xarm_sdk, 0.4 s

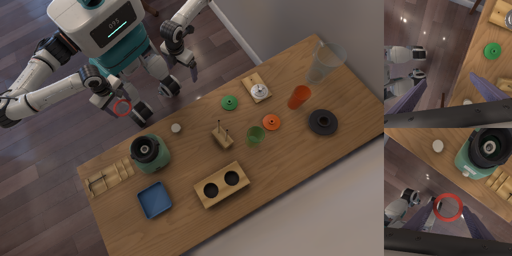R 328 -209 172, 0 0 -100, 20 -98 0, 83. L 407 90 170, 1 0 -100, 98 19 0, 122. Base. Camera 900 -199 1067, -29 14 -95, 70 70 -11
right.set_servo_cartesian([327.6, -208.6, 171.9, 179.8, 0.0, 11.4])
right.set_gripper_position(552)
left.set_servo_cartesian([407.1, 90.3, 170.5, 179.7, 0.2, 100.7])
left.set_gripper_position(808)
base.move(0.0, 0.0, 0.0)

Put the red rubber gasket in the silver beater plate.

right.set_servo_cartesian([328.7, -209.2, 171.3, 179.9, 0.2, 11.4])
right.set_gripper_position(522)
left.set_servo_cartesian([408.3, 90.1, 169.8, 179.9, 0.0, 100.7])
base.move(36.8, 2.3, 5.5)
